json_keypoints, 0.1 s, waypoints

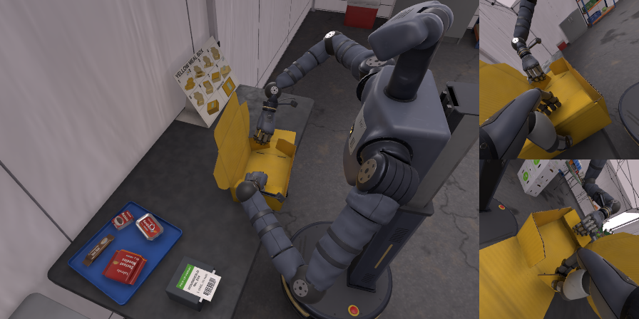R 434 -228 818, 25 10 -96, -22 97 5, 0, tips 15 39 124, 20 51 124, 6 52 126, -12 53 122, -27 53 109. L 392 46 824, 0 -19 -98, 3 98 -19, 61, tips 15 -10 125, 21 -86 126, 4 -86 125, -12 -81 121, -27 -83 109. Base. Camera 272 733 1759, 19 -65 -73, -97 -25 -3
{"right": {"points": [404.9, -240.8, 934.0, 436.6, -238.1, 817.9, 432.2, -218.7, 818.8], "thumb": [15.4, 38.7, 123.9], "index": [20.4, 50.5, 124.0], "middle": [6.4, 51.6, 126.0], "ring": [-12.5, 53.0, 121.6], "little": [-27.3, 53.4, 109.3]}, "left": {"points": [391.5, 68.6, 941.4, 393.3, 86.1, 815.9, 390.7, 6.2, 831.2], "thumb": [14.9, -9.5, 124.8], "index": [20.8, -85.9, 125.6], "middle": [4.2, -86.0, 124.8], "ring": [-12.2, -80.7, 121.4], "little": [-27.4, -82.5, 109.5]}, "base": [0.0, 0.0, 0.000]}

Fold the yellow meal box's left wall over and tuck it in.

{"right": {"points": [398.5, -239.5, 928.8, 434.4, -239.3, 813.9, 430.8, -219.7, 814.5], "thumb": [19.1, 68.5, 109.1], "index": [19.6, 37.5, 117.8], "middle": [4.7, 40.6, 119.7], "ring": [-11.7, 47.6, 118.9], "little": [-26.7, 51.3, 108.6]}, "left": {"points": [391.6, 68.4, 938.0, 392.7, 84.9, 813.0, 390.4, 8.9, 826.9], "thumb": [14.9, -11.6, 124.8], "index": [20.8, -84.3, 125.6], "middle": [4.2, -83.5, 125.0], "ring": [-12.1, -79.9, 121.4], "little": [-27.4, -82.6, 109.5]}}
